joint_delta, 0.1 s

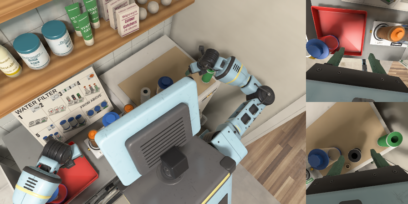R joints 134 93 -91 116 -96 93 -137, 414 -519 195, 30 -11 -95, -36 -93 0, 80. L joints 142 57 -99 120 105 -92 54, 427 255 210, 7 0 -100, -14 -99 -1, 74. Torso joints 417. Base. Camera 85 157 1164, 31 -34 -89, -66 -75 6

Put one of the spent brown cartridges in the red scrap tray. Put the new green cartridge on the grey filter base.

R535584473514439472489500 L501418505486505532539500 T499 B500500500
